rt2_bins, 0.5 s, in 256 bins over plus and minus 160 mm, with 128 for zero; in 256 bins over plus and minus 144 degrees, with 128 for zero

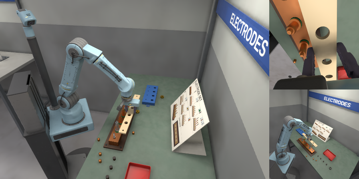R 399 -244 1001, 0 0 -100, 80 -60 0, 41. Base. Camera 129 -1042 1734, 31 77 -56, 92 -38 -1

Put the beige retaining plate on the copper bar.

0 92 155 128 128 128 129 143 128 128 128
